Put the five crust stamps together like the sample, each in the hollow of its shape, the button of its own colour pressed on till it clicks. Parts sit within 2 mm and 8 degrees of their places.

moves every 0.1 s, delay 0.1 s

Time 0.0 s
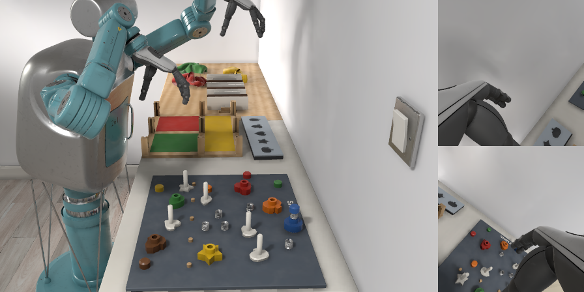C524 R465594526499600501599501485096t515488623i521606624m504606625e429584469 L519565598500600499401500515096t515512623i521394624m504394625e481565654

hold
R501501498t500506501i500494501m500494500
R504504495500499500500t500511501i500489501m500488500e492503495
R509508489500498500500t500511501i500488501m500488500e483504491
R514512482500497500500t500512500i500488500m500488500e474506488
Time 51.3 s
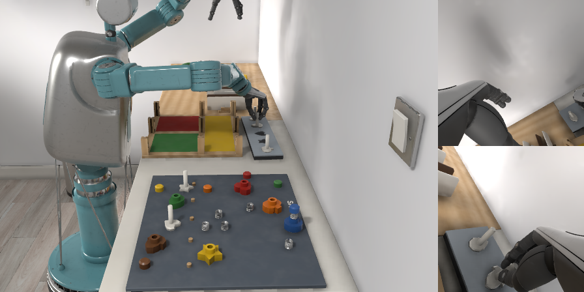C524 R538653650508600505587491548002t516537624i522555625m504555625e491591568 L508565688500600499403500475096t515512623i521394624m504394625e450564725

hold
R500501499
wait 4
R500501500
hold
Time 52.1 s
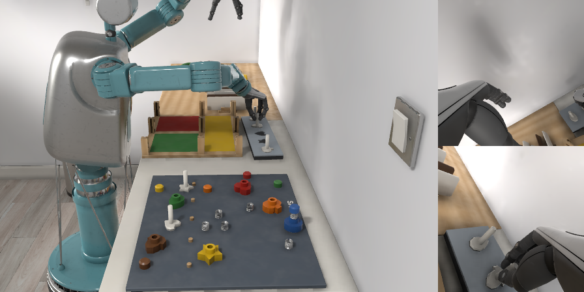C524 R538653650508600505587491548002t516537624i522555625m504555625e491591568 L508565688500600499403500475096t515512623i521394624m504394625e450564725

hold
Rt500503499i500498499m500498499
Rt500499500i500499500m500499500
Ri500501500m500501500
Rt500498500i500502500m500502500
Rt500498500i500503500m500503500
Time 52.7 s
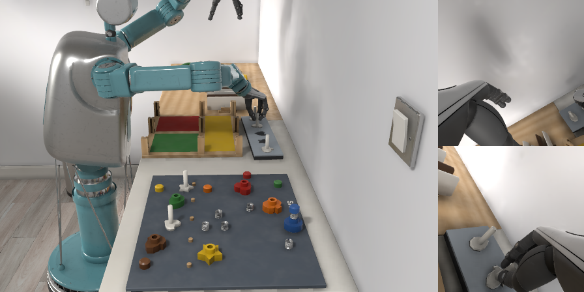C524 R538654650508600505587491548005t516536624i522556625m504556625e491591568 L508565688500600499403500475096t515512623i521394624m504394625e450564725

Rt500497500i500503500m500503500
Rt500492500i500510500m500510499
Rt499489500i499513500m500513500
hold
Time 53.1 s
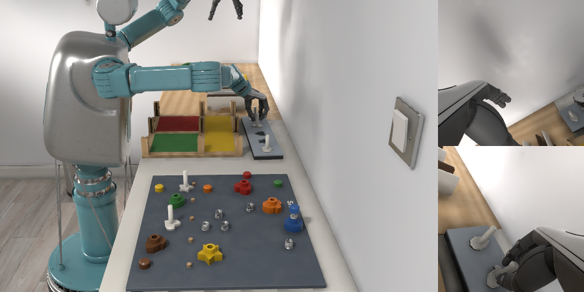C524 R538654650508600505587491548021t516529624i522565625m504565625e491591568 L508565688500600499403500475096t515512623i521394624m504394625e450564725

hold
Ri500501500
hold
R500499500
R500496500
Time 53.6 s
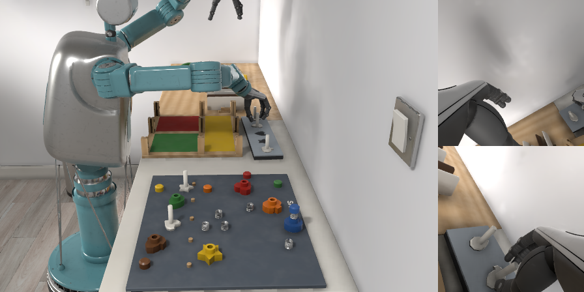C524 R538654650508600505587491548032t515523624i521570625m504571625e491591568 L508565688500600499403500475096t515512623i521394624m504394625e450564725

R500490500
R500484500
R500480500
R500479499
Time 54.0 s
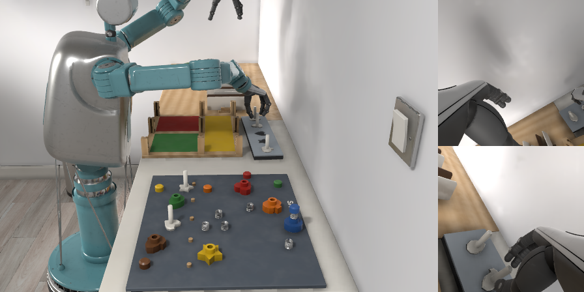C524 R538648650508600505587490548032t515523624i521570625m504571625e491588567 L508565688500600499403500475096t515512623i521394624m504394625e450564725

R500482499
R500486500e499489501
R500492501
hold
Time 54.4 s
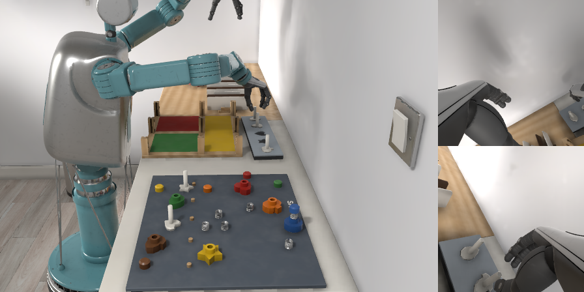C524 R538642650508600505587491548032t515523624i521570625m504571625e490585567 L508565688500600499403500475096t515512623i521394624m504394625e450565725

R500499500
hold
hold
R499499497
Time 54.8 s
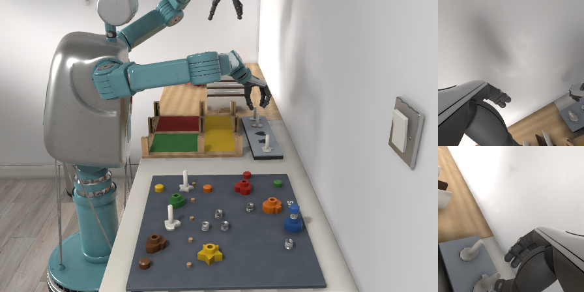C524 R538642650508600505587491548032t515523624i521570625m504571625e490584567 L508565688500600499403500475096t515512623i521394624m504394625e450564725

R498496494500501500500
R496492489500502500500
R494490484500503500500
R492489476500503501500
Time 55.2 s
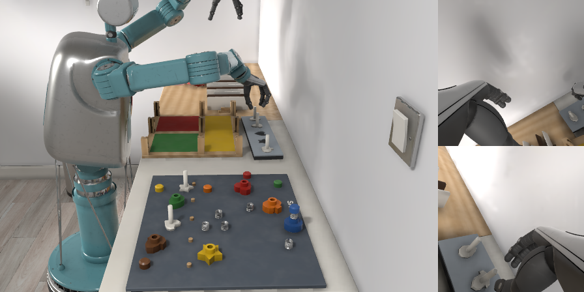C524 R536639646508600505588490546032t515523624i521570625m504571625e489583563 L508565688500600499403500475096t515512623i521394624m504394625e450565725

R490489469500504501500
R490493460500505500500
R490498453499505500500e482499461
R490500448499505501500
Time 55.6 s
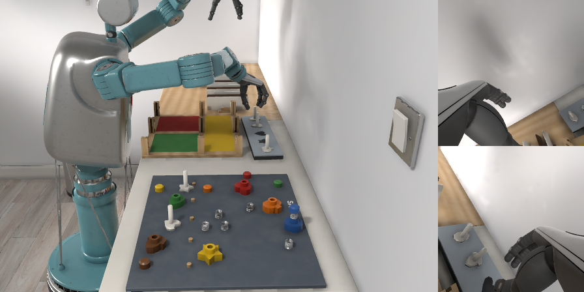C524 R532636630509600504591490540032t515523624i521570625m504571625e483582548 L508565688500600499403500475096t515512623i521394624m504394625e450565725

R488501446500506501500
R488501445500506501500
R490502445500506501500e467509459
R490501445499506501500
